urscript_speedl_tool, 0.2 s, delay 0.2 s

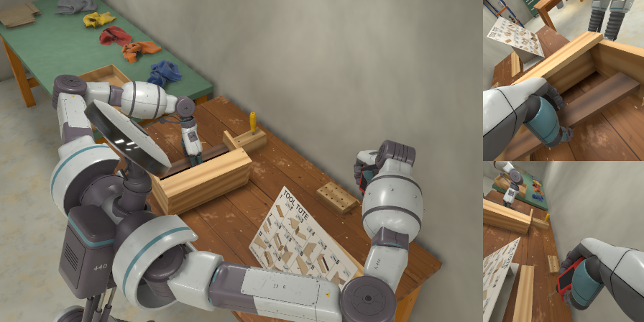R 373 1077 1110, 1 100 4, -8 -3 100, 32, tips 0 31 149, 31 78 153, 9 89 155. L -240 1376 1578, -13 97 22, -51 -26 82, 43, tips 22 -28 153, 29 -91 154, 5 -92 154. Base. Camera 1500, -1 66 75, 100 1 0

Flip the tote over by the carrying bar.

speedl(in_tool([0.000, 0.000, 0.000, 0.00, 0.00, 0.00]), a=5) # right
rq_move(219) # right
set_thumb([0.000, 0.000, 0.000]) # right
set_index([0.000, 0.000, 0.000]) # right
set_middle([0.000, 0.000, 0.000]) # right
speedl(in_tool([-0.001, -0.021, -0.053, -0.30, -0.02, 0.00]), a=5) # left
rq_move(195) # left
set_thumb([0.000, 0.000, 0.000]) # left
set_index([0.000, 0.000, 0.000]) # left
set_middle([0.000, 0.000, 0.000]) # left
set_base([0.000, 0.000, 0.00])
